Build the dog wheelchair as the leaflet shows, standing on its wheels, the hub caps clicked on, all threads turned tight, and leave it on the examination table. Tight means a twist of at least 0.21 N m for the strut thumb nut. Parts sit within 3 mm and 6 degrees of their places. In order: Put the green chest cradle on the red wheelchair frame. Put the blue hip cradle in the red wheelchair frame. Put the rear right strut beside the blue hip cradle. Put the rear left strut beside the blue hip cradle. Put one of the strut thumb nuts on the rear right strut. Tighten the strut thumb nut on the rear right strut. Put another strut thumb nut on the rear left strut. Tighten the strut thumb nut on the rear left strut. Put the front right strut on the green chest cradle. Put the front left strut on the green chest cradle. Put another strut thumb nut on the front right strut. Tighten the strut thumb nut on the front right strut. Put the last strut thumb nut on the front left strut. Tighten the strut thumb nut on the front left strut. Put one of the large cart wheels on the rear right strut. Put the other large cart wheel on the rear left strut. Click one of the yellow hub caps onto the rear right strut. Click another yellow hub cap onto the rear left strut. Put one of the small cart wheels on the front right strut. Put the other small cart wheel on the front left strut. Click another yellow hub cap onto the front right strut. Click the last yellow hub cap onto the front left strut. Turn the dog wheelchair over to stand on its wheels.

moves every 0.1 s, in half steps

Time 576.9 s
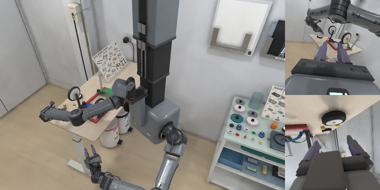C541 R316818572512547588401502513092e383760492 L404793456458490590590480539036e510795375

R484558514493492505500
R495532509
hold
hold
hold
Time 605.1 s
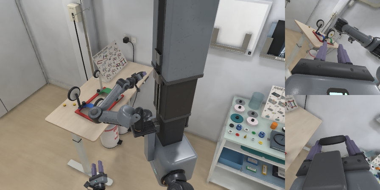C541 R489760612537528588575435489079e415763497 L422789425478486597586451512036e497804308

R408488491516466458500
R411514486511464453500
R420544483505464450500e530598429
R433574485499468449500e541598437
R449596489495472449500e554600449
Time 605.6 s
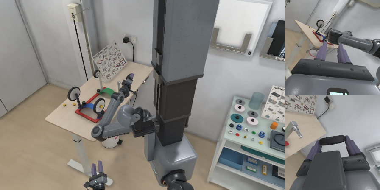C541 R466768609515511598540409504079e421789478 L422789425478486597586451512036e497804308

R466602497493478453500e555586465
R481594507490484458500e547564482
R475560519493492475500e524530501
R468524524497496490500
R476504515
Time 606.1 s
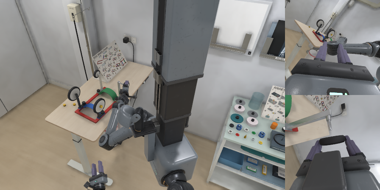C541 R458788612505514599509401514079e431803474 L422789425478486597586451512036e497804308

R491500505
hold
hold
R497500504500502500500
R493500507498504500500
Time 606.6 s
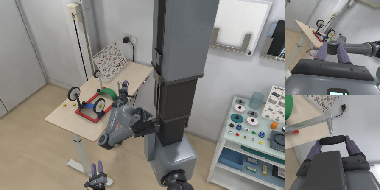C541 R457788613506514599509401514079e430803474 L422789425478486597586451512036e497804308

R491500507
R491498507500502500500
R487500508
R484500510
R487498506
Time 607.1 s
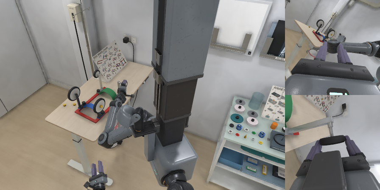C541 R454788615508515599510401514079e429801476 L422789425478486597586451512036e497804308

R492498503
hold
hold
hold
hold
hold
